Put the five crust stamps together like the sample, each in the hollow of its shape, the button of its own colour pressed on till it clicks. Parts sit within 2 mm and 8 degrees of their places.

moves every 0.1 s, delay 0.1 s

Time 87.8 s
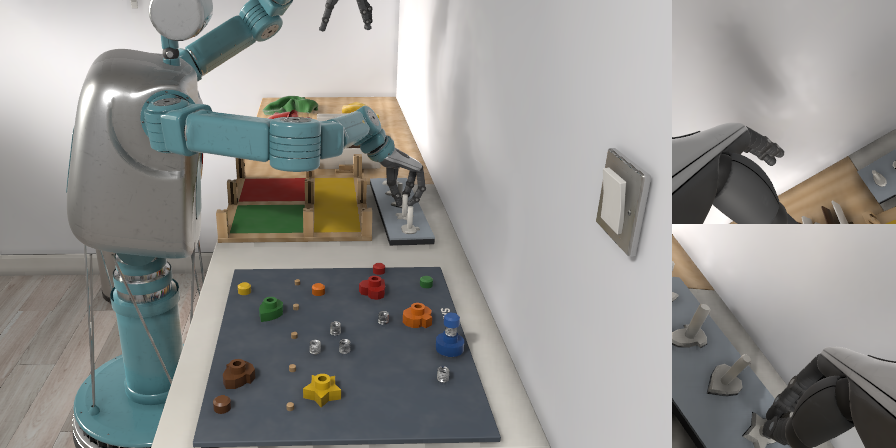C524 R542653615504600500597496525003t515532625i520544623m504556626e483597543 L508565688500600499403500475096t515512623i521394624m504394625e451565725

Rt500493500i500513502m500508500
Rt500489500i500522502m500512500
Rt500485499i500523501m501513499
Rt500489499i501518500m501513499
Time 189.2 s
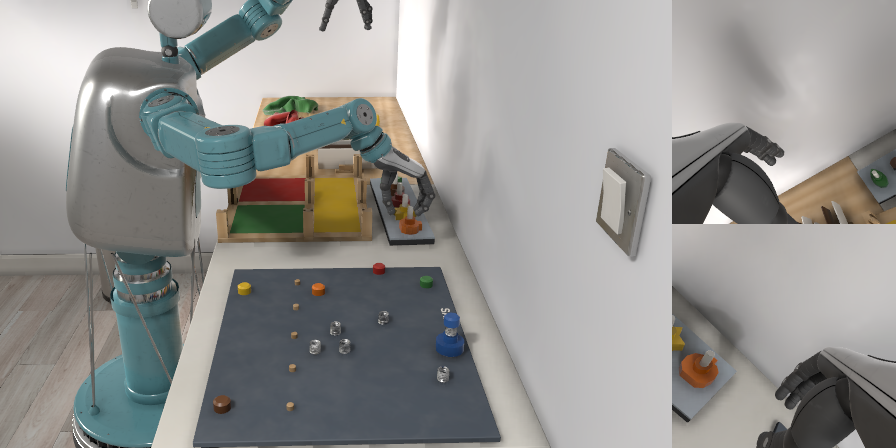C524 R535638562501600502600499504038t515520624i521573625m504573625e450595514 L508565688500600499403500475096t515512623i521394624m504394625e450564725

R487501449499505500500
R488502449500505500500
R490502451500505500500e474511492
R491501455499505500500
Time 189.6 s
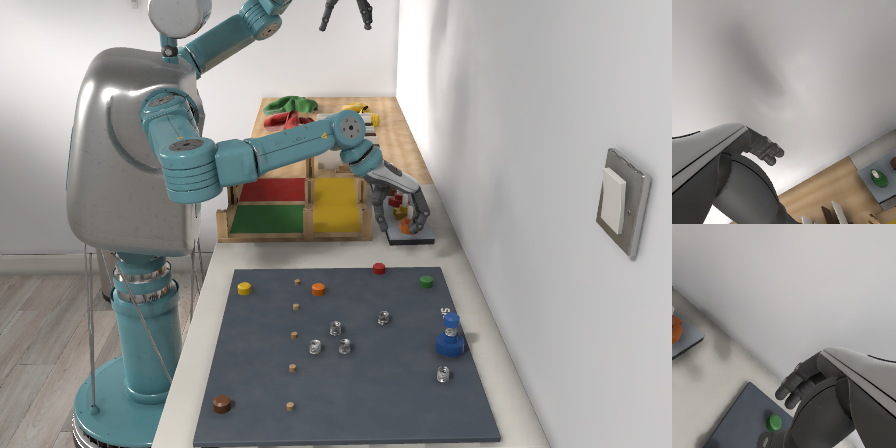C524 R530639541502600502600498496038t515520624i521573625m504573625e438599509 L508565688501600499403500475096t515512623i521394624m504394625e450564725

R491500458499505500500
R490499459500505500500e481508496 Le500498500
R490500461500504500500
R492501463500504500500
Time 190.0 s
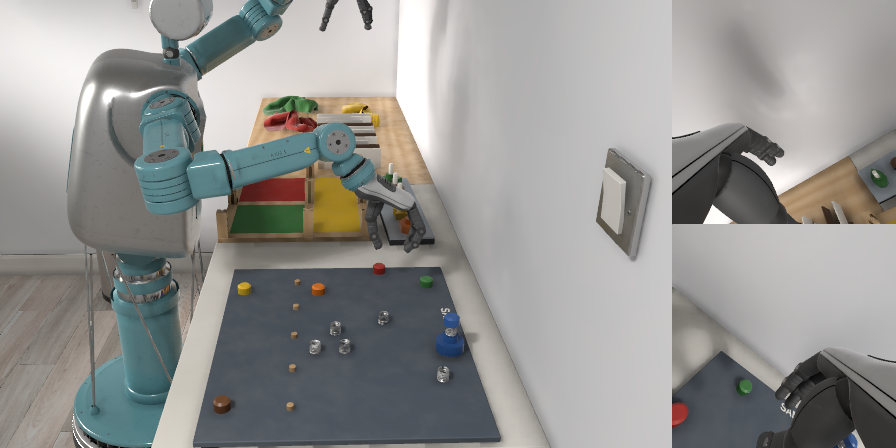C524 R526639523502600501599498489038t515520624i521573625m504573625e430603508 L507565688501600499403500475096t515512623i521394624m504394625e450564725

R494506467499503500500
R495510472499502500500
R495514477
R496516479500501500500
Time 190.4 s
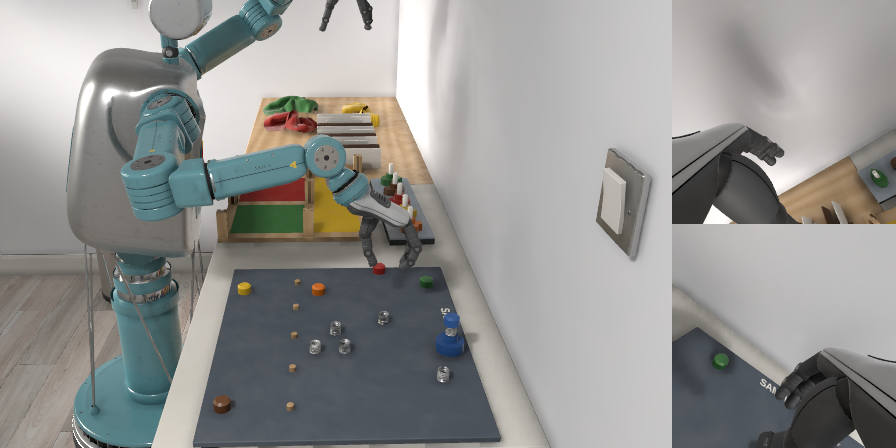C524 R523641510502600501599498486038t515520624i521573625m504573625e426604507 L508565688500600499403500475096t515512623i521394624m504394625e450564725

R497516483
R498515486
R499515490e498504501
R499515494
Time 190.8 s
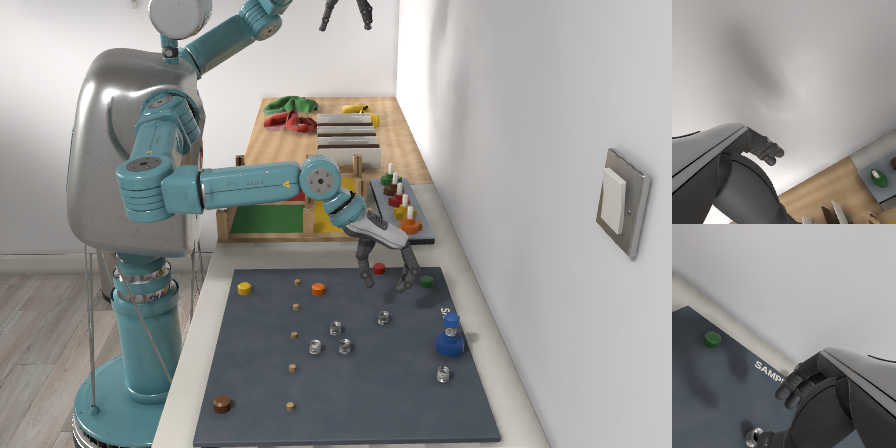C524 R522648503502600501599498485038t515520624i521573625m504573625e425605507 L508565688500600499403500475096t515512623i521394624m504394625e450564725

R499514497
R498513499
R499510500
R500508500
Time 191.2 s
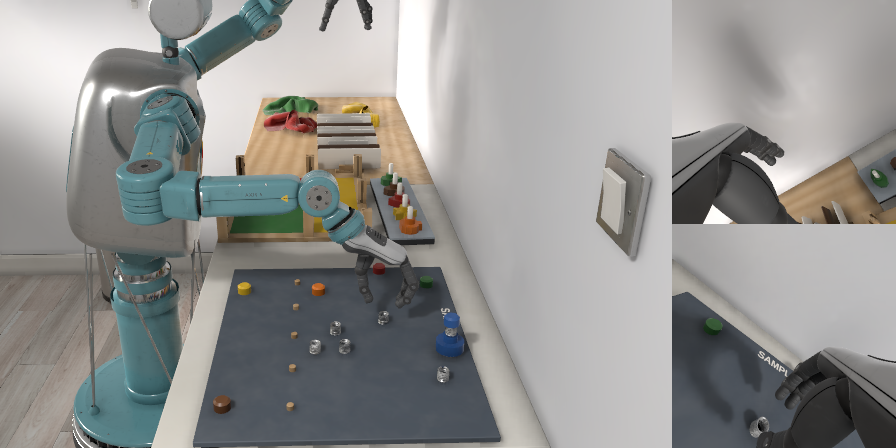C524 R522654502502600501599498485038t515520624i521573625m504573625e424605507 L508565688500600499403500475096t515512623i521394624m504394625e450564725

R500505500
R500503500
hold
hold
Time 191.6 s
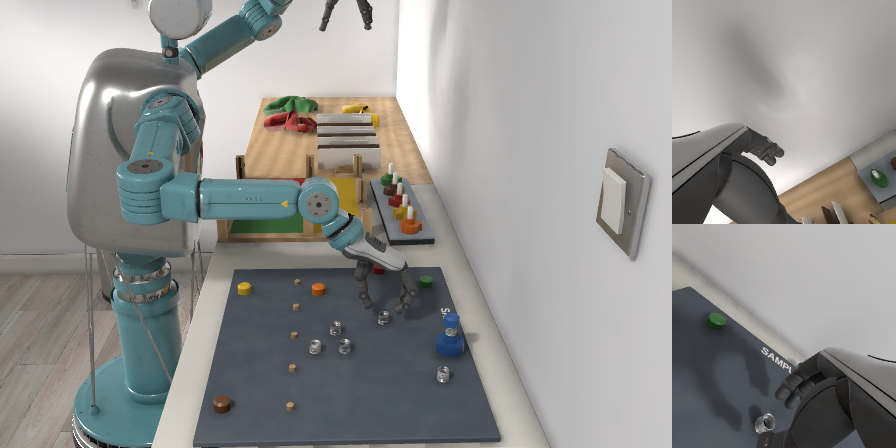C524 R522656502502600501599498485038t515520624i521573625m504573625e424605507 L508565688500600499403500475096t515512623i521394624m504394625e450564725

hold
R500501500
R500502500
R500506499
R500509499
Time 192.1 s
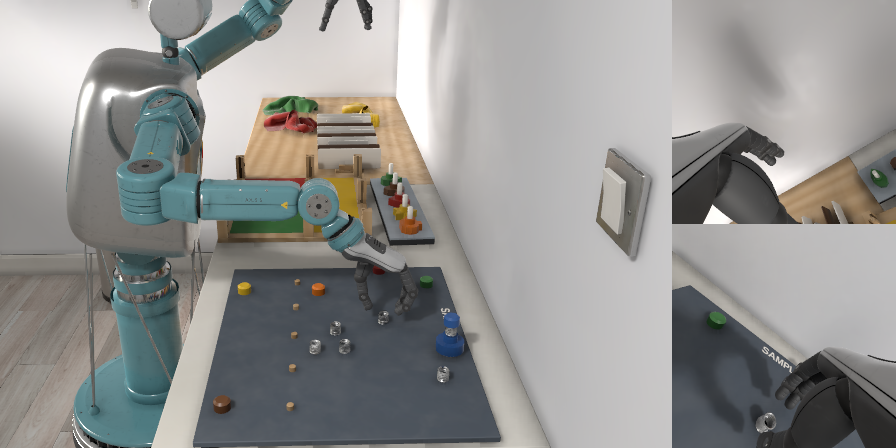C524 R522657502502600501599498485038t515520624i521573625m504573625e424605507 L508565688500600499403500475096t515512623i521394624m504394625e450564725

R500511499
R501510500
R501508500
R500505500
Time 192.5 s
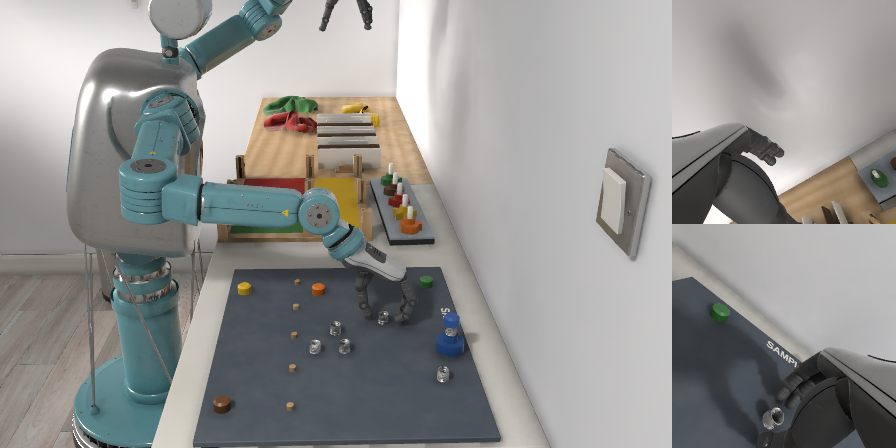C524 R522661502502600501599498485038t515520624i521573625m504573625e425605507 L508565688500600499403500475096t515512623i521394624m504394625e450564725

hold
R500500500
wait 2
Rt500505500i500496500m500496500
hold
Ri500496500m500496500
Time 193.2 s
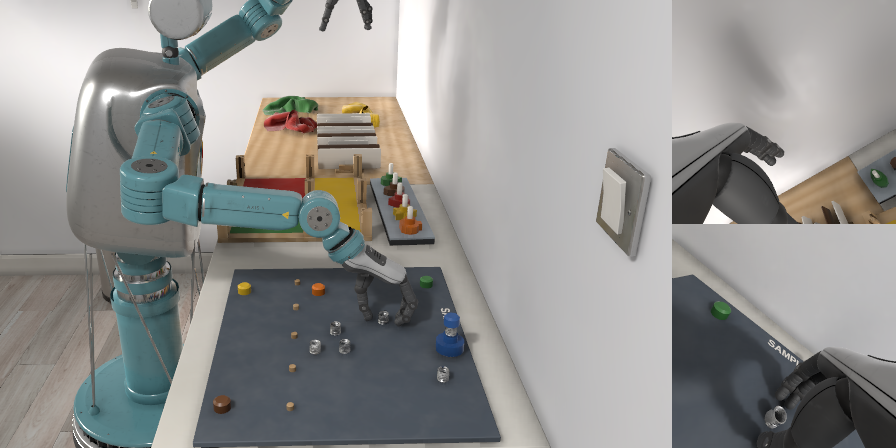C524 R522661502502600501599498485034t515522624i521571625m504571625e425605507 L508565688500600499403500475096t515512623i521394624m504394625e450564725

Rt500504500i500496500m500496500
Rt500504500i500496500m500496500
Rt500504500i500496500m500496500
Rt500504500i500496500m500496500
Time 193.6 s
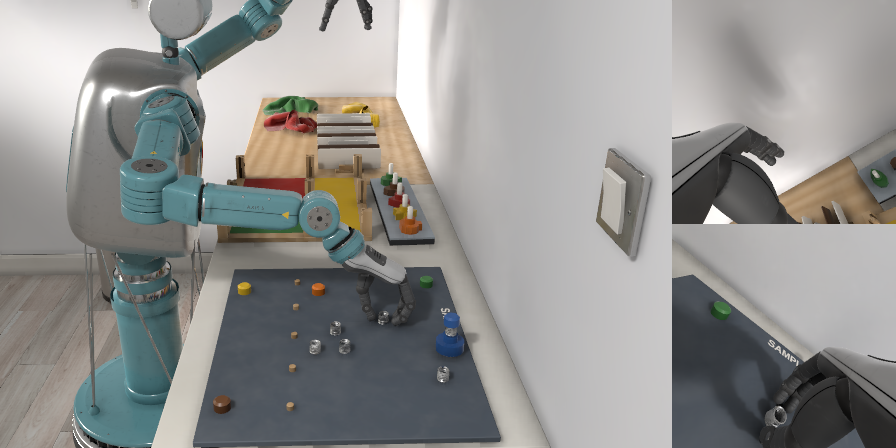C524 R522661502502600501599498485024t515527624i521566625m504566625e425605507 L508565688500600499403500475096t515512623i521394624m504394625e450564725

Rt500504500i500496500m500496500
Rt500504500i500496500m500495500
Rt500504500i500496500m500495500
Rt500504500i500496500m500495500
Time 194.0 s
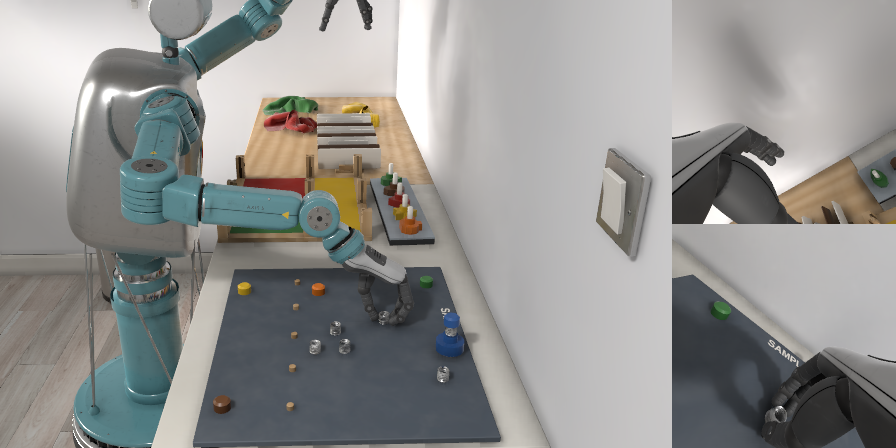C524 R522661502502600501599498485015t515531624i521562625m504561625e425605507 L508565688500600499403500475096t515512623i521394624m504394625e450564725

Rt500499500i501500500m500495500
Rt500499500m500495500
Rt500504498i500497499m501500499
Rt500510498i499495499m501500499
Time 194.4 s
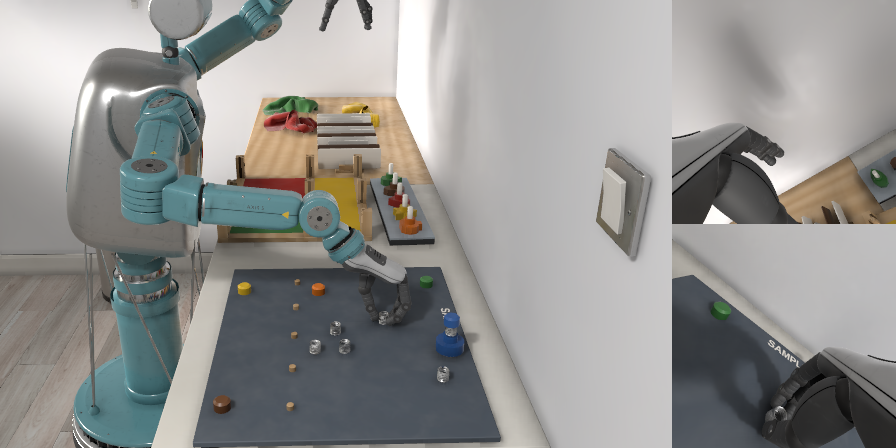C524 R522661502502600501599498485013t515531625i521561625m504557626e425605507 L508565688500600499403500475096t515512623i521394624m504394625e450564725

Rt500508498i500496499m500501499
Ri500497499m500499499
Rt501506498i500495498m500498499
R500497500
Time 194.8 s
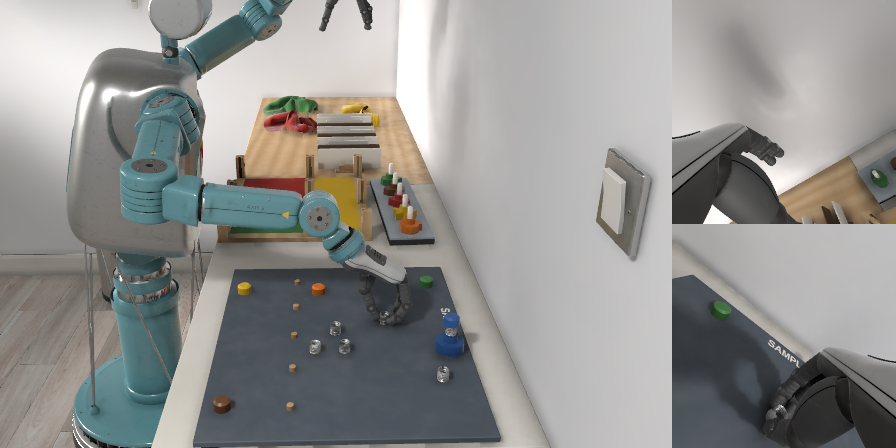C524 R522661502502600501599498485011t515534624i521560625m504559625e425605507 L508565688500600499403500475096t515512623i521394624m504394625e450564725

R500494500i499496499
R499488501
R499482501
R500475504e498503501
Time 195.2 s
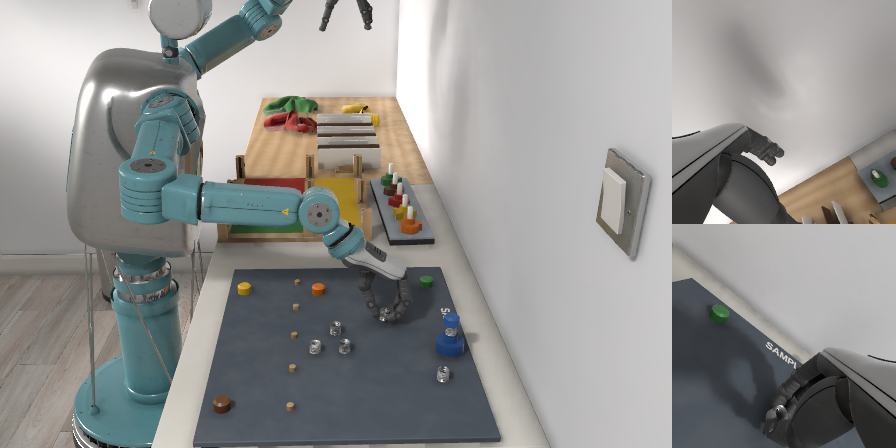C524 R522658502502600501599498485011t516534624i521560625m504559625e424605507 L508565688500600499403500475096t515512623i521394624m504394625e450564725

R501471509
R502467517
R503467526
R503474537500499500500
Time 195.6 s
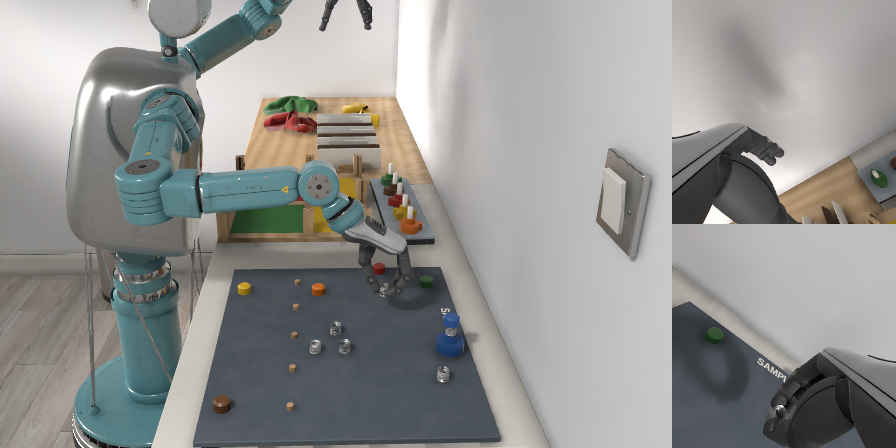C524 R522645507502600501599498485011t516534624i521560625m504559625e425604507 L508565688500600499403500475096t515512623i521394624m504394625e450564725

R502484546500498500500i500495498
R503492551500497500500t500507498i500494498
R505496553500497500500
R505498555500497500500
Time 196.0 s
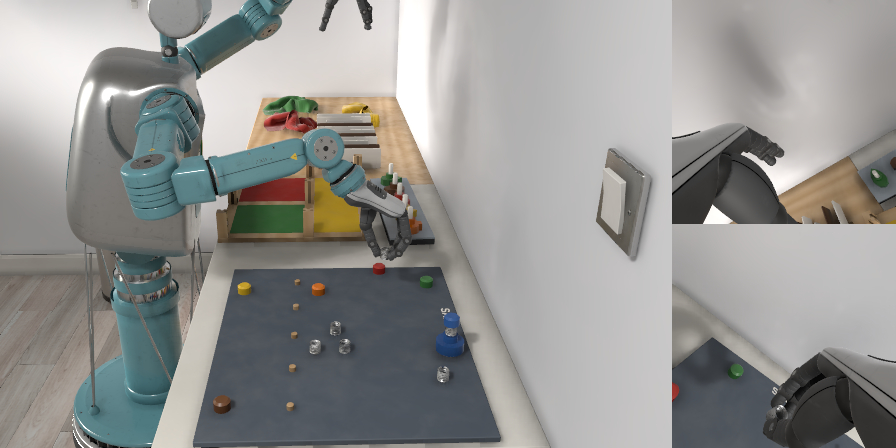C524 R523639526503600500599498488011t515534624i521560625m504559625e430602508 L508565688500600499403500475096t515512623i521394624m504394625e450564725

R504499556m500497499
R505499555501497500500
R506499554501497500500
R507498554500497501500
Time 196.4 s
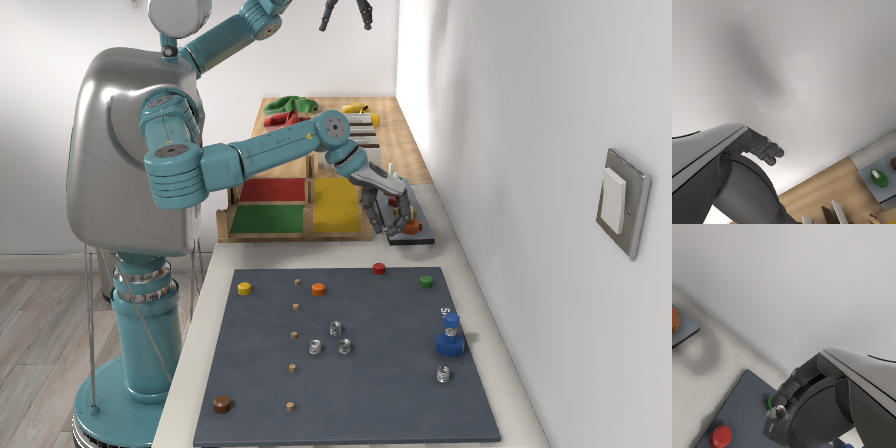C524 R525638549503600501600497492010t515534624i521560625m504558625e441598510 L508565688500600499403500475096t515512623i521394624m504394625e450564725

R507498554500497500500
R506500556500497500500e539486518
R505502557500497500500
R506500556500497500500
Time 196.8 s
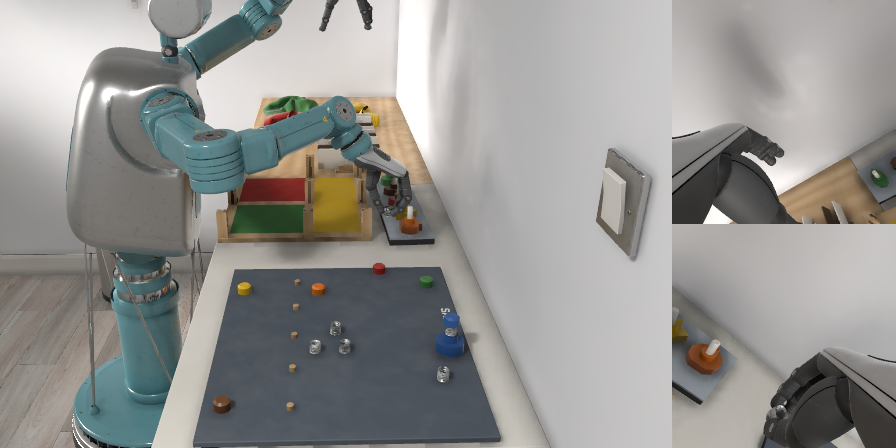C524 R528638572502600500600498495010t515534624i521560625m504558625e457592518 L508565688500600499403500475096t515512623i521394624m504394625e450564725

R506500554501497500500
R506500553e536487533
R505501553500498500500
R505501554500497500500
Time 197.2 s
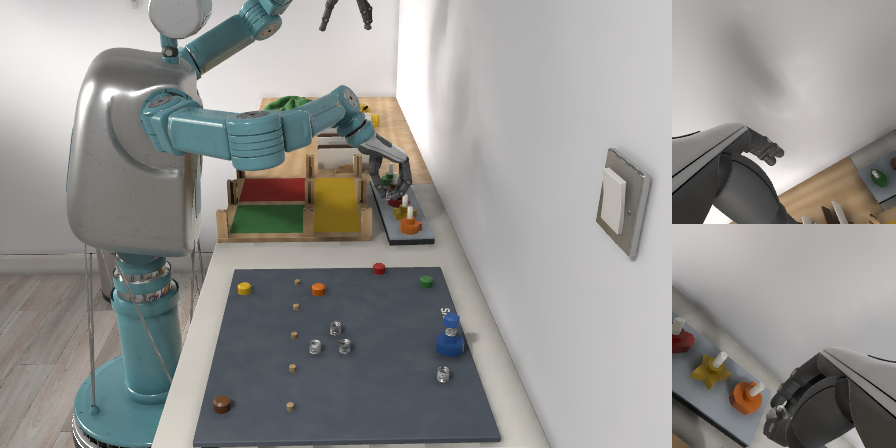C524 R531638595502600501600498499010t515534624i521560625m504558625e473587532 L508565688500600499403500475096t515512623i521394624m504394625e450564725

R505502553500497500500
R505501553500497499500e527492543
R504500552500497499500
R504499549500497500500
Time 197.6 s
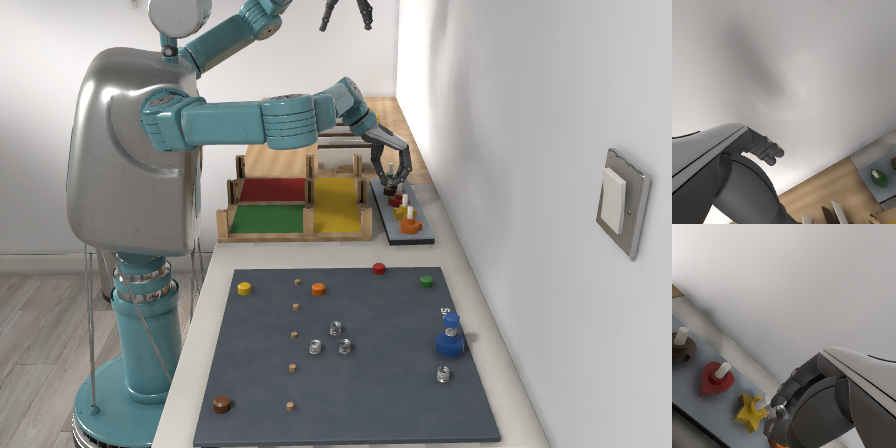C524 R532639617502600500600498503010t515534624i521560625m504558625e484584549 L508565688500600499403500475096t515512623i521394624m504394625e450565725

R505499546
R505499544501498500500
R504499542501497500500e510497538
R504499540
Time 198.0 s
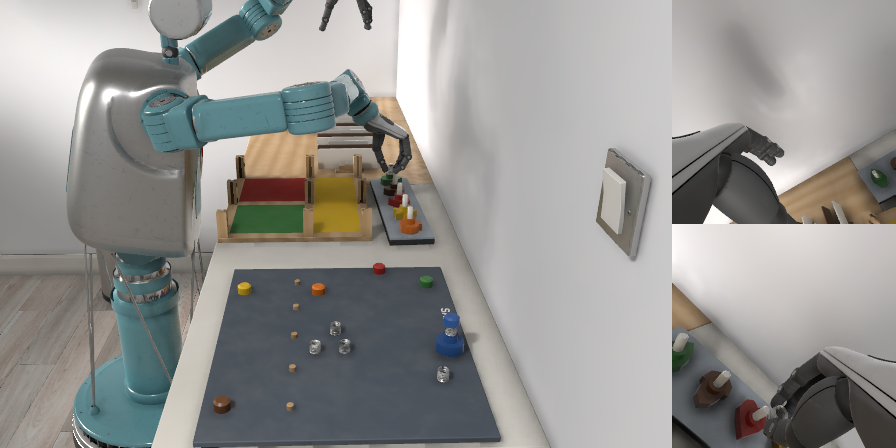C524 R534639636501600501600499506010t515534624i521560625m504558625e490584566 L508565688500600499403500475096t515512623i521394624m504394625e450565725

R505499537500498499500
R504499536
R503499534500498499500
R503500531
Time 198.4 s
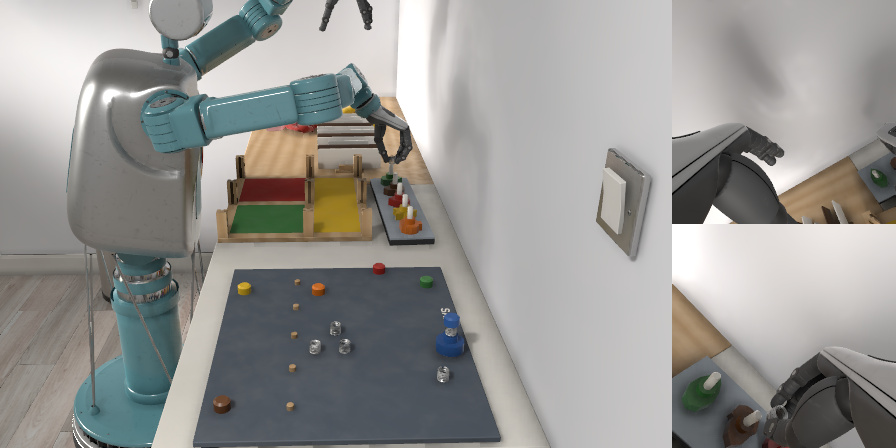C524 R536638652502600500600498509010t515534624i521560625m504558625e492584581 L508565688500600499403500475096t515512623i521394624m504394625e450565725

R503500527
R502500525501499500500e498499525
R501502522
R500504517
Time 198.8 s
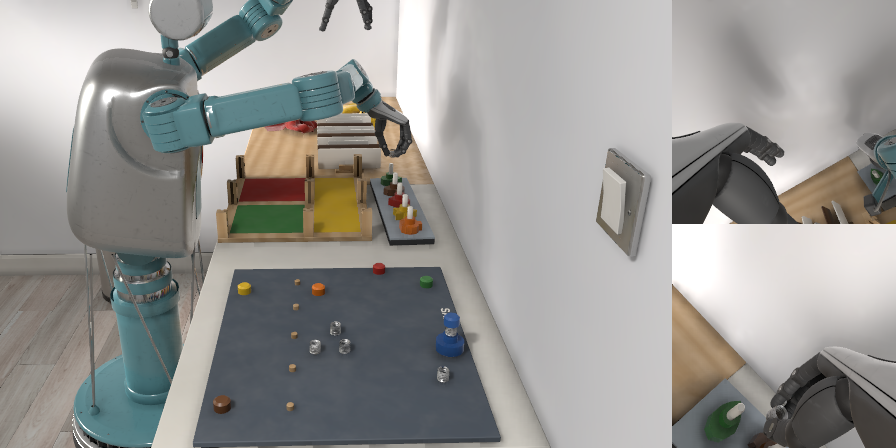C524 R537638663502600501599498510010t515534624i521560625m504558625e491585591 L508565688500600499403500475096t515512623i521394624m504394625e450564725

R500507512
R501508508
R500508505t501506499m500498499
R500508502
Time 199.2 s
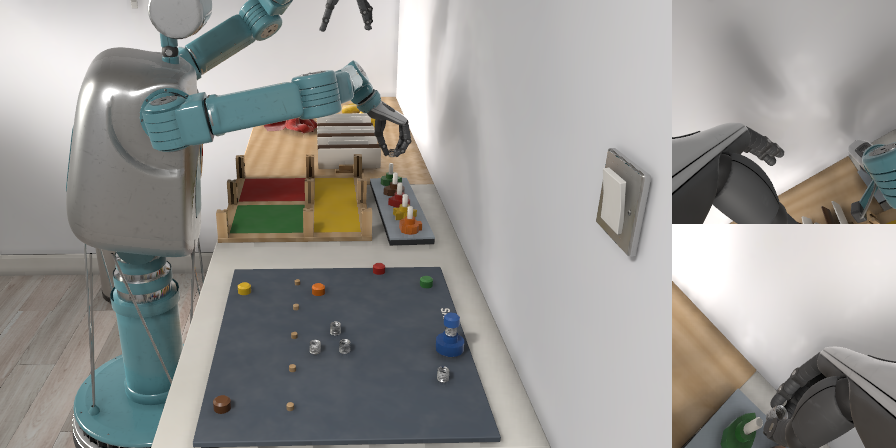C524 R537641668502600501599498510010t515534624i521560625m504558625e491587595 L508565688500600499403500475096t515512623i521394624m504394625e450564725

R500507500
R500505500
R500503500
hold
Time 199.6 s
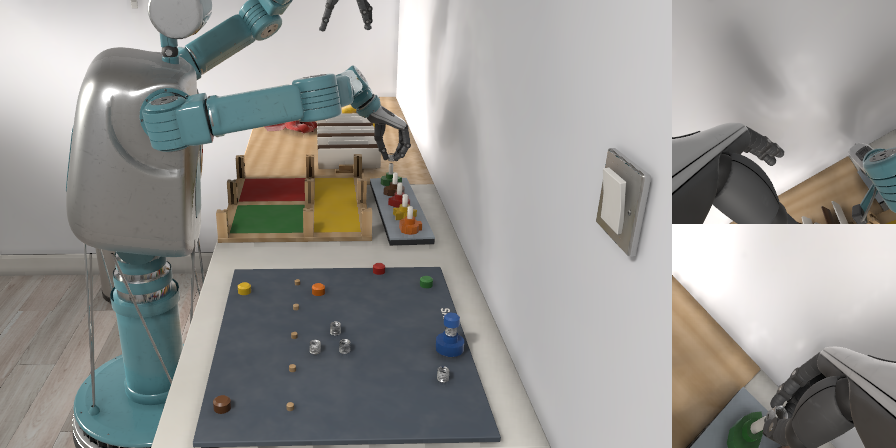C524 R537644668502600501599498510010t515533624i521559625m504558625e491588595 L508565688500600499403500475096t515512623i521394624m504394625e450564725

hold
hold
R500501500499500500500
R500503500498500500500
R500504500
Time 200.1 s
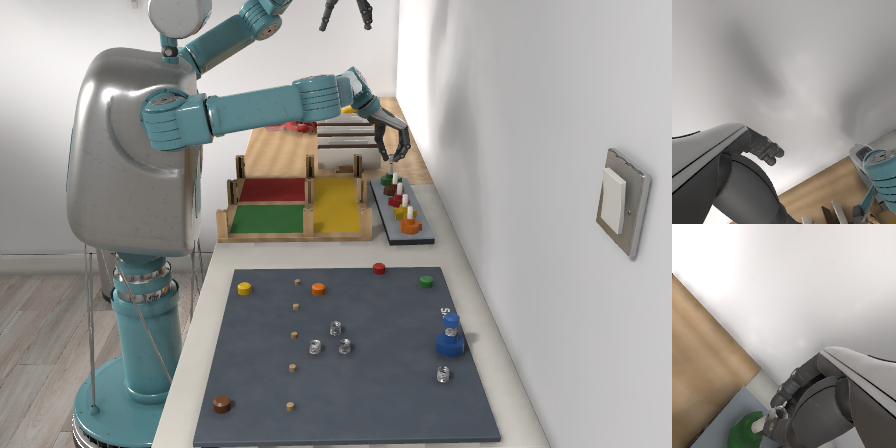C524 R537644668502600500599498510010t515533624i521559625m504558625e491588596 L508565688500600499403500475096t515512623i521394624m504394625e450564725

R500504500
R500503500
R500503500
R500503501
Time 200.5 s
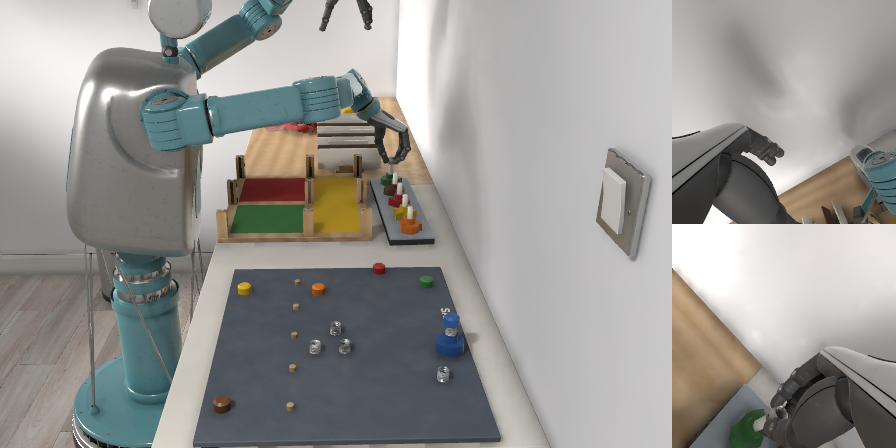C524 R537646668502600499599498511010t515533624i521559625m504558625e491589596 L508565688500600499403500475096t515512623i521394624m504394625e450564725

R500503501
R500504500
R500505500
hold
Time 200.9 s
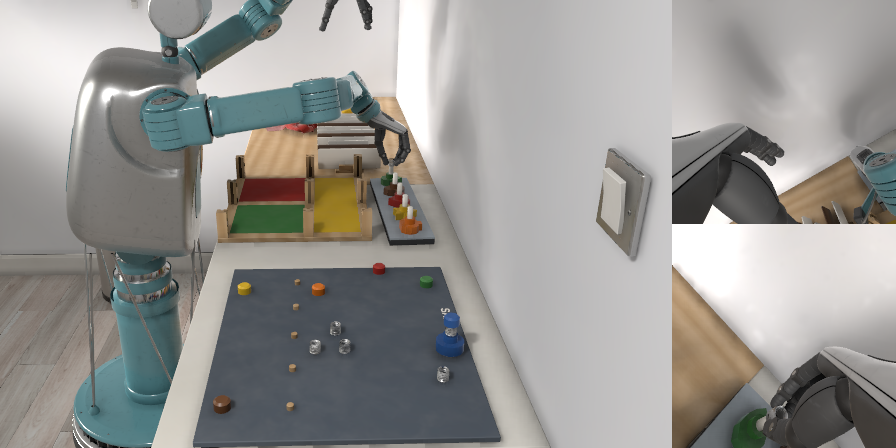C524 R537647668502600499599498511010t515533624i521559625m504558625e491590596 L508565688500600499403500475096t515512623i521394624m504394625e450564725

hold
hold
R499501500
R499503500
R500505499
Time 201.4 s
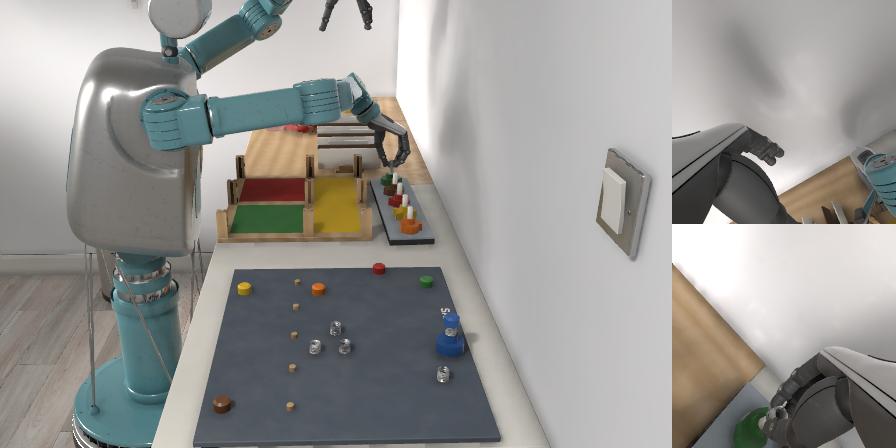C524 R537648668502600499599498511010t515533624i521559625m504558625e491591596 L508565688500600499403500475096t515512623i521394624m504394625e450564725

R501506499
R500506500
R500505501
R500504501
